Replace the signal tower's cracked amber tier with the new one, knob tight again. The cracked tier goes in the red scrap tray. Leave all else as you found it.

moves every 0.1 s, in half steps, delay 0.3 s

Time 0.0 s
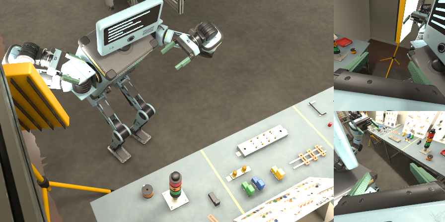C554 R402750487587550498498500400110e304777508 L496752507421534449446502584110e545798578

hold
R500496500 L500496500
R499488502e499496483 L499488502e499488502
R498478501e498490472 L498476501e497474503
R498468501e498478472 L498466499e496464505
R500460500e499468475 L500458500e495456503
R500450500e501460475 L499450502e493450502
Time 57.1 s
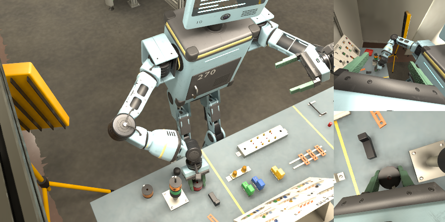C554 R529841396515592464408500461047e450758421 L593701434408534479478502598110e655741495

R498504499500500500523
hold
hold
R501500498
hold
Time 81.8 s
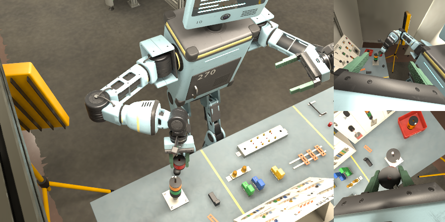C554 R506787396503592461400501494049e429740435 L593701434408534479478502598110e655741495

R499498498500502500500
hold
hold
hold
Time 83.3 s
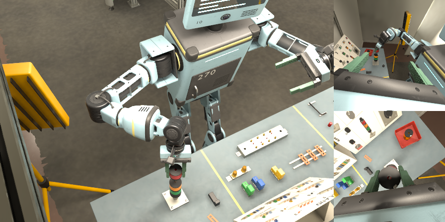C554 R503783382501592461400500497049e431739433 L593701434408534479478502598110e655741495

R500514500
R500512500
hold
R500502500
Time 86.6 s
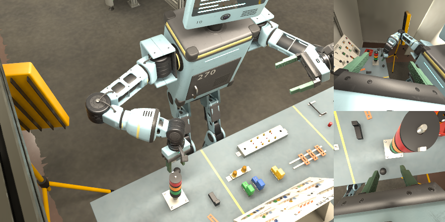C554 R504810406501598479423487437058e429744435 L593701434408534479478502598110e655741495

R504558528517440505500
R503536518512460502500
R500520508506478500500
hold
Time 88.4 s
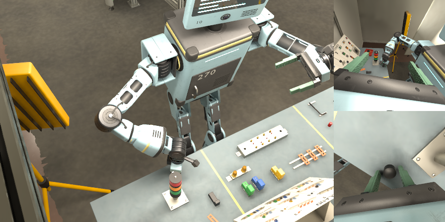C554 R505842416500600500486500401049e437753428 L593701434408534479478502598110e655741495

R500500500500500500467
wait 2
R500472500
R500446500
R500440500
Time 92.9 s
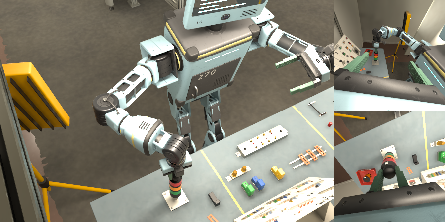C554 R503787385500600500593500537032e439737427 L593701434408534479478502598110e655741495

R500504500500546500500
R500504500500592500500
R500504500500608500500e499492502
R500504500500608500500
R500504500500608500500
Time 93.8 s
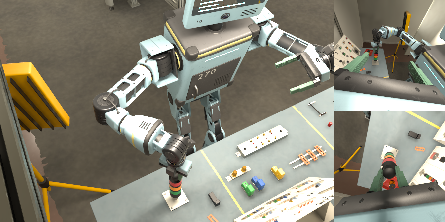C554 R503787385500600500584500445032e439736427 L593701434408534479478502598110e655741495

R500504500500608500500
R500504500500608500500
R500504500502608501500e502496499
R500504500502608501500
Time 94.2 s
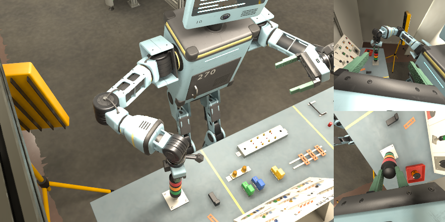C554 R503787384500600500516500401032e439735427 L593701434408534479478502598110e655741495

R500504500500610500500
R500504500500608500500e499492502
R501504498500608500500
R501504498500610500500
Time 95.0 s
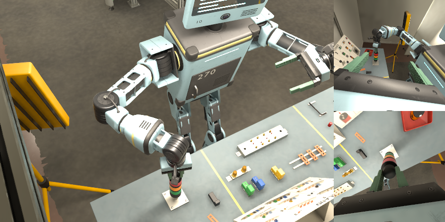C554 R503787384500600500400500491032e439734428 L593701434408534479478502598110e655741495

R500504500500608500500
R500504500500608500500
R500504500500608500500e499494502
R500504500500608500500
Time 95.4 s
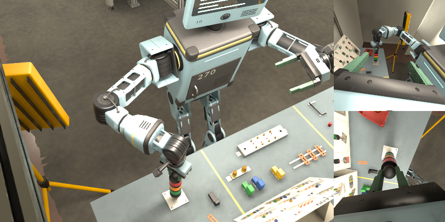C554 R503787384500600500426500567032e439734428 L593701434408534479478502598110e655741495

R500504500500600500500
R500504500500562500500
R500504500500522500500
hold
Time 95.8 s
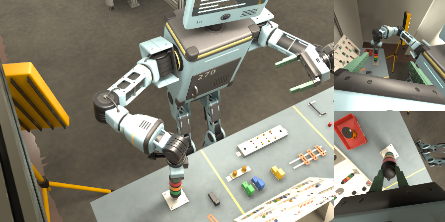C554 R503787384500600500499500600032e439733428 L593701434408534479478502598110e655741495

hold
R500504500500498500514
R500504500500498500512
hold
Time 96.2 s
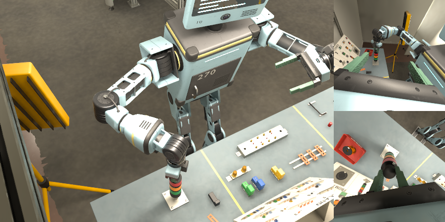C554 R503787385500600500527500596032e439733428 L593701434408534479478502598110e655741495

R500498500500500500500
R500498500500492500500
R500500500500454500500
R500500500500414500500e500498500
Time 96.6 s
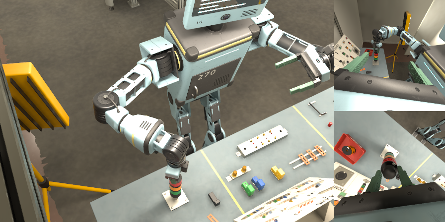C554 R503788385500600500526500597044e439734428 L593701434408534479478502598110e655741495

R500500500500394500500
R500500500500390500500
R500500500500392500500
R501500498500392500500e500500500
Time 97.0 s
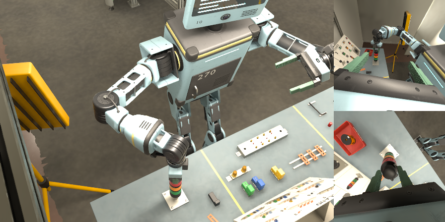C554 R503787385500600500493500600044e439733428 L593701434408534479478502598110e655741495

R501500498500390500500
R500498500500392500500
R500500500500392500500e500500500
R500500500500392500500
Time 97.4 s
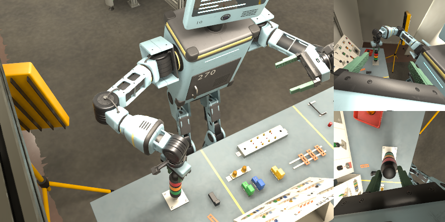C554 R503787385500600500421500561044e439734428 L593701434408534479478502598110e655741495

R500500500500390500500
R500500500500392500500
R500500500500392500500e500500500
R500500500501390498500
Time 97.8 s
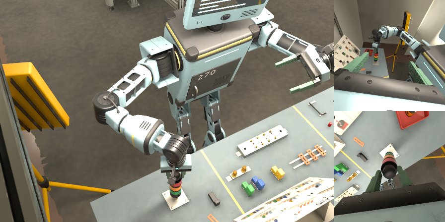C554 R503787384500600500402500483044e439734427 L593701434408534479478502598110e655741495

R500500500501390498500
R500500500500392500500e500500500
R500500500500392500500
R500500500500392500500
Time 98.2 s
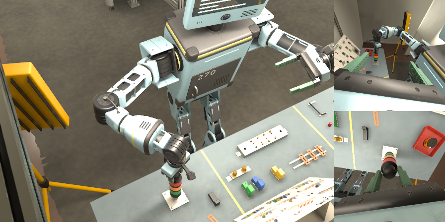C554 R503787384500600500447500415044e439735427 L593701434408534479478502598110e655741495

R500500500500392500500
R500500500500392500500e500498500
R500500500500392500500
R500498500500390500500
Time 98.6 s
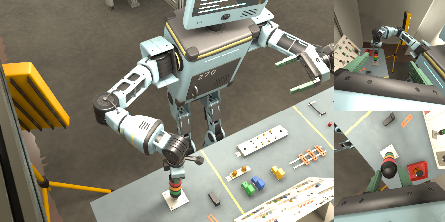C554 R503787384500600500527500404044e439736427 L593701434408534479478502598110e655741495

R500500500500392500500
R500500500500392500500e499496502
R500500500500392500500
R500498500500398500500
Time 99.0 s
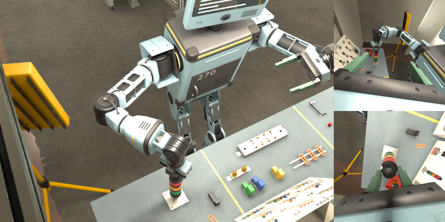C554 R503787384500600500589500455044e439736427 L593701434408534479478502598110e655741495

R500504500500438500500
R501500498500478500500
hold
R499500502500500500460
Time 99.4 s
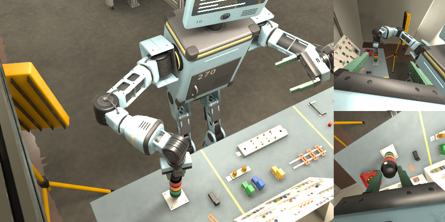C554 R503787385500600500594500533044e439736427 L593701434408534479478502598110e655741495

R499500502500502500460
R500500500500502500460
R500500500500500500490
R500500500500508500490
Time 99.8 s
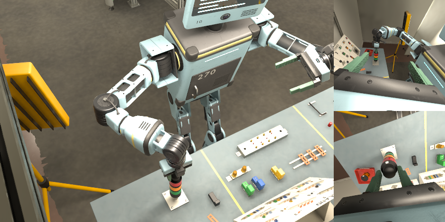C554 R503787384500600500591500542041e439737427 L593701434408534479478502598110e655741495

R500500500500546500490
R500500500500588500500
R501500498500606500500e500494500
R501500498500608500500
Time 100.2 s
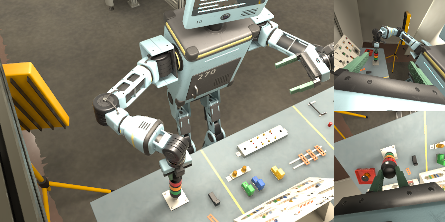C554 R503787385500600500592500540032e439737427 L593701434408534479478502598110e655741495

R500500500500608500500
R500500500500610500500
R500500500500608500500e502494501
R500500500500608500500
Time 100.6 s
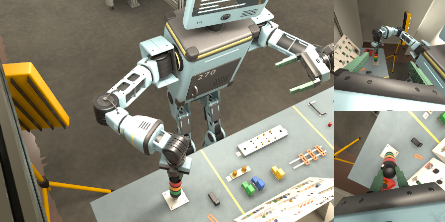C554 R503787385500600500595500468032e439736427 L593702434408534479478502598110e655741495

R500500500500610500500
R500500500502610501500
R500500500502608501500e502494499
R500500500500608500500
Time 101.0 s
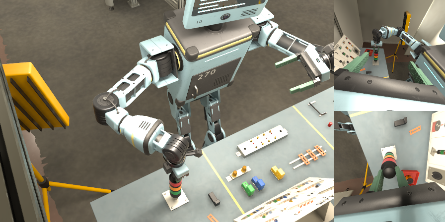C554 R503787385500600500540500408032e439736428 L593701434408534479479502598110e655740495

R500500500500610500500
R500500500502610501500
R500500500500610500500e502492501
R500500500500608500500
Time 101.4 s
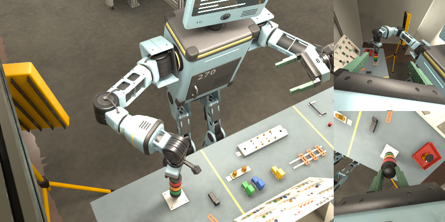C554 R503787384500600500460500409032e439735428 L593701434408534479478502598110e655741495

R500500500500608500500
R500500500500608500500
R500500500500610500500e500494500
R500500500500608500500
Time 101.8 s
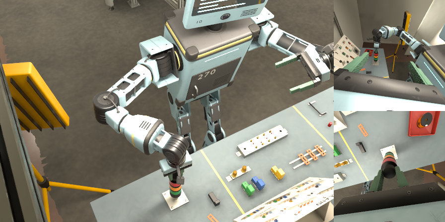C554 R503787384500600500405500469032e439734428 L593701434408534479478502598110e655741495

R500500500500610500500
R500500500500610500500
R500500500500610500500e502494501
R500500500500608500500
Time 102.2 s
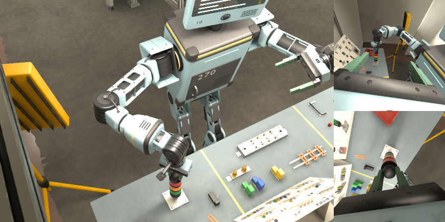C554 R503787384500600500413500549032e439734428 L593702434408534479478502598110e655741495

R500500500500608500500
R500500500500602500500
R500500500500562500500
R500500500500522500500
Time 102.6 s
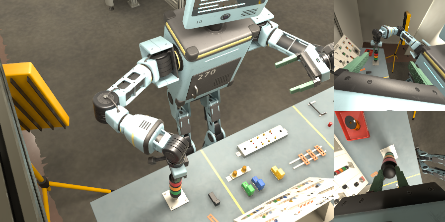C554 R503787384500600500478500597032e439733428 L593701434408534479478502598110e655741495

hold
hold
R500500500500500500514
R500500500500500500511
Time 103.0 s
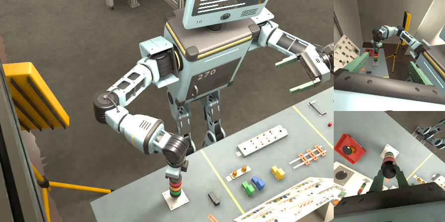C554 R503787385500600500526500596032e439734428 L593701434408534479478502598110e655741495

hold
hold
R500500500500492500500
R500500500500454500500e502496499
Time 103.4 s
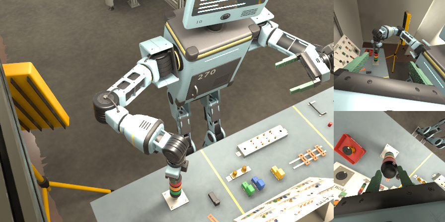C554 R503787385500600500527500596045e439734428 L593701434408534479478502598110e655741495

R500500500500412500500
R502498501500394500500
R500498500500392500500e500500500
R500502500500392500500
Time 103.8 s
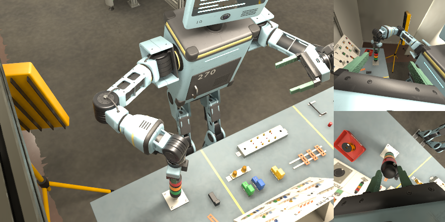C554 R503787384500600500512500599043e439733428 L593701434408534479478502598110e655741495

R500500500500392500500
R500500500500392500500
R501500498500392500500e500498500
R500502500500392500500
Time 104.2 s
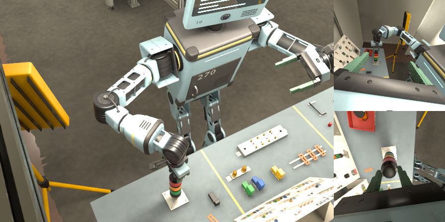C554 R503787385500600500435500576043e439734428 L593701434408534479478502598110e655741495

R500500500500392500500
R500498500500392500500
R498500499500390500500e500502500
R500500500501392498500
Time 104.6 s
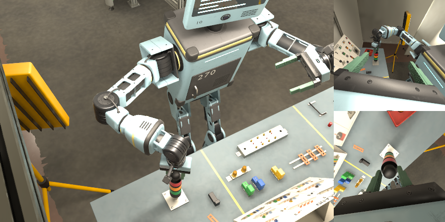C554 R503787384500600500400500503043e439734427 L593701434408534479478502598110e655741495

R500500500501392498500
R500502500500390500500e500498500
R500500500500390500500
R500498500500390500500
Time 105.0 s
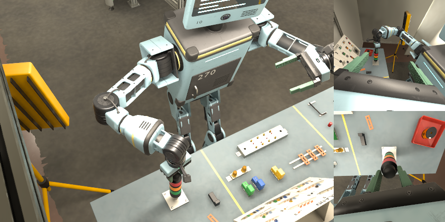C554 R503787384500600500430500429043e439735427 L593701434408534479478502598110e655741495

R500500500500392500500
R500502500500394500500
R500500500500392500500e500498500
R500500500500392500500
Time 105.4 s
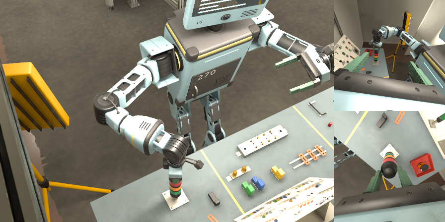C554 R503787384500600500507500400043e439736427 L593701434408534479478502598110e655741495

R500500500501392498500
R500500500500392500500
R500500500500400500500e502498499
R500500500500438500500
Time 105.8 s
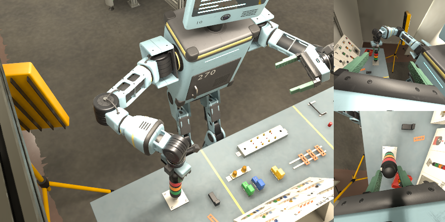C554 R503787384500600500578500437043e439736427 L593701434408534479478502598110e655741495

R500500500500478500500
hold
R500500500500500500460
R500500500500500500460
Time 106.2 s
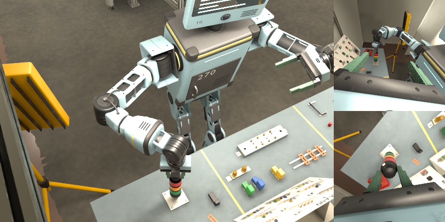C554 R503787384500600500600500500043e439736427 L593701434408534479478502598110e655741495

R500500500500500500460
hold
R500500500500508500500
R500500500500546500500
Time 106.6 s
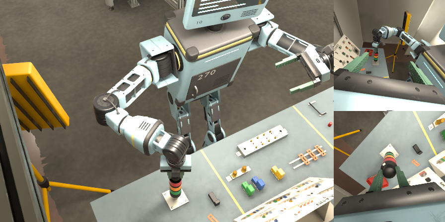C554 R503787384500600500600500502032e439736427 L593701434408534479478502598110e655741495

R500500500500588500500
R500500500500606500500e499492502
R500500500500608500500
R500500500500608500500
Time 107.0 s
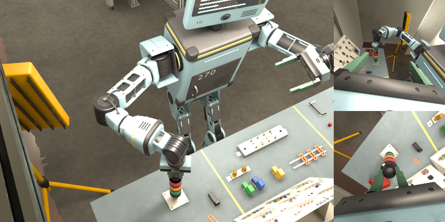C554 R503787384500600500599500487032e439736427 L593701434408534479478502598110e655741495

R500500500500608500500
R500500500500610500500
R500500500500610500500e502496499
R500500500500608500500
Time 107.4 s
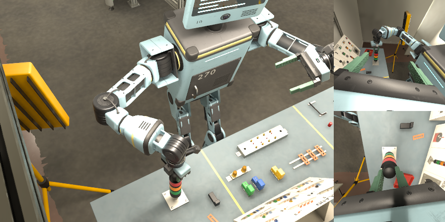C554 R503787384500600500558500419032e439736427 L593701434408534479478502598110e655741495

R500500500500608500500
R500500500500608500500e502492501
R500500500500608500500
R500500500500610500500
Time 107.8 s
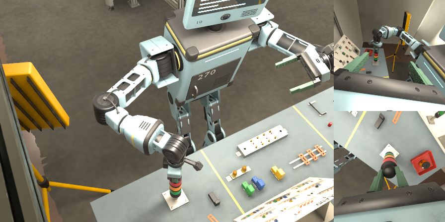C554 R503787384500600500479500402032e439735428 L593701434408534479478502598110e655741495

R501500498502610501500
R501500498500610500500
R501500498500610500500e500496500
R500500500500608500500
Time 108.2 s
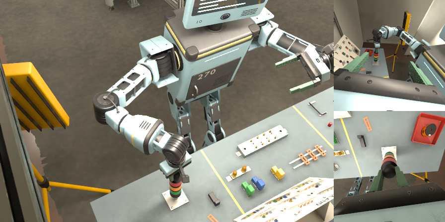C554 R503787385500600500413500450032e439735428 L593701434408534479478502598110e655741495

R500500500500608500500
R500500500500608500500e502492501
R501500498500610500500
R501500498500608500500
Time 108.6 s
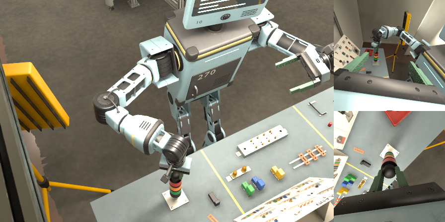C554 R503787385500600500405500531032e439734428 L593702434408534479478502598110e655741495

R500500500500610500500
R500500500500610500500
R500500500500602500500e502490501
R500500500500562500500
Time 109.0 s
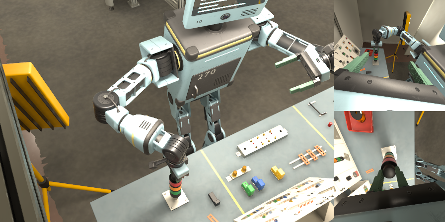C554 R503787385500600500458500591032e439734428 L593701434408534479478502598110e655741495

R500500500500522500500
hold
hold
R500500500500500500514
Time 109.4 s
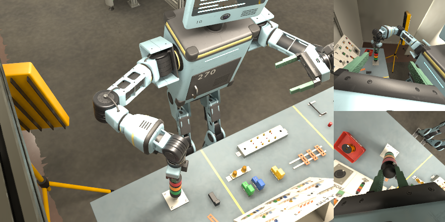C554 R503787384500600500525500597032e439733428 L593701434408534479478502598110e655741495

R500500500500500500512
hold
hold
R500500500500474500500
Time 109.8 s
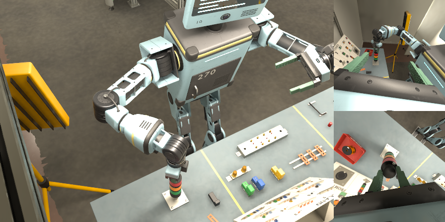C554 R503787384500600500527500596043e439733428 L593701434408534479478502598110e655741495

R500500500500430500500
R500500500500402500500
R500500500500394500500
R500500500500392500500
